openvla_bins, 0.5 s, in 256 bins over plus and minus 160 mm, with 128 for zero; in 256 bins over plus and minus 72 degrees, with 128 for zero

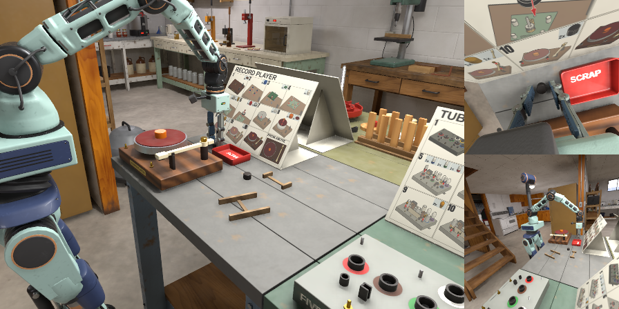R -61 -50 1261, -1 92 40, 61 32 -72, 40. Base. Camera 487, 0 -92 -40

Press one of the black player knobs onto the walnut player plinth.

128 128 128 128 128 128 67 128 128 128
